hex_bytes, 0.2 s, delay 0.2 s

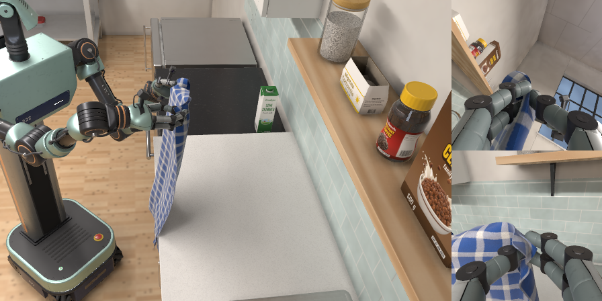R -55 762 952, 90 18 40, 41 0 -91, 0, tips 0 -8 146, 12 6 148, -12 5 147. L -82 790 1125, 36 -64 -67, -89 -45 -5, 0, tips 0 7 146, 12 -3 148, -12 -4 146. Camera 2194, 6 68 73, 100 -9 0

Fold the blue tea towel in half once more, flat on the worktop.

80F84090F78682D800FFF8008008008008008008008008008467008298167F97EBFFF800800800800800800800800800
